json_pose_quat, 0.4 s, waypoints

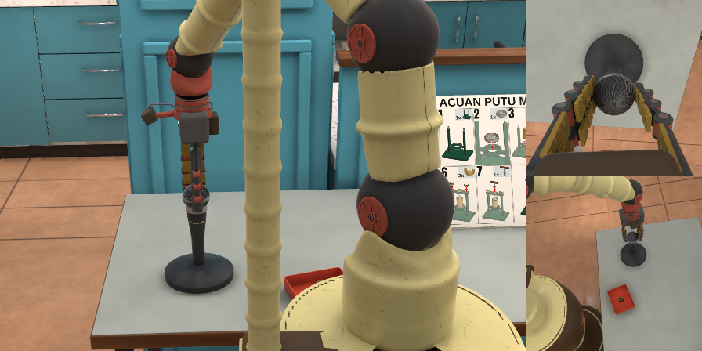R 473 321 182, 0 0 -100, -99 -16 0, 50. Camera -925 199 855, 91 -1 -41, -1 -100 0
{"arm": {"position": [0.473, 0.321, 0.182], "rotation": [0.001, -0.761, 0.649, 0.001], "gripper": 0.050}}

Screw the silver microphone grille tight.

{"arm": {"position": [0.474, 0.321, 0.182], "rotation": [0.000, -0.708, 0.706, -0.002], "gripper": 0.040}}
